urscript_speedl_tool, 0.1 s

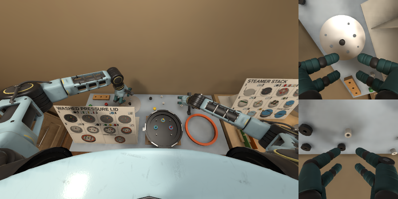R 258 655 366, 1 86 51, -100 0 2, 28, tips 19 -22 131, 19 22 131, -19 22 131, -19 -22 131. L -171 596 347, 0 100 0, -44 0 -90, 28, tips 19 22 109, 19 -22 109, -19 -22 109, -19 22 109. Base. Head 0 60. Camera 728, 0 87 49, 100 0 0

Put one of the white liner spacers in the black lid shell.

speedl(in_tool([0.052, -0.004, 0.077, 0.02, 0.00, 0.04]), a=5) # right
rq_move(190) # right
set_thumb([0.000, 0.000, 0.000]) # right
set_index([0.000, 0.000, 0.000]) # right
set_middle([0.000, 0.000, 0.000]) # right
set_ring([0.000, 0.000, 0.000]) # right
speedl(in_tool([0.000, 0.000, 0.000, 0.00, 0.00, 0.00]), a=5) # left
rq_move(189) # left
set_thumb([0.000, 0.000, 0.000]) # left
set_index([0.000, 0.000, 0.000]) # left
set_middle([0.000, 0.000, 0.000]) # left
set_ring([0.000, 0.000, 0.000]) # left
set_base([0.000, 0.000, 0.00])
set_head([0.00, 0.00])
